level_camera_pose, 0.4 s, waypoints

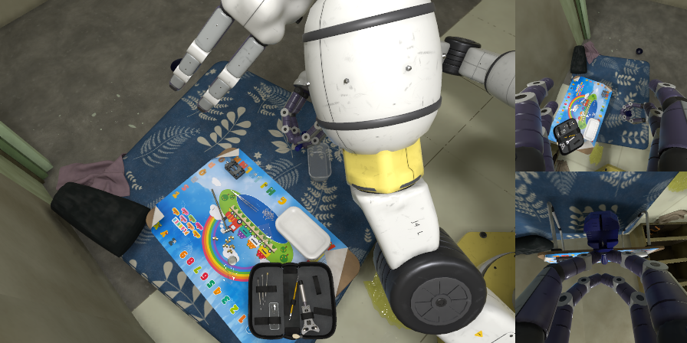R 39 1020 649, -41 51 -76, 84 -11 -53, 10, tips 29 -11 234, 29 24 233, -29 10 233, -29 -9 233. L -99 480 513, -51 82 27, 47 1 88, 202, tips 29 117 235, 29 -117 235, -29 -117 235, -29 117 235. Camera 1454, -8 88 46, 100 9 0
R510755412459551424584489447010t500500500i500500500m500500500r500500500 L475620378449582527547501588202t500500500i500500500m500500500r500500500

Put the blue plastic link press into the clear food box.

R528782424491539408599498489000t500525487i502461481m500464480r500536479 L475620378449582526547501588202
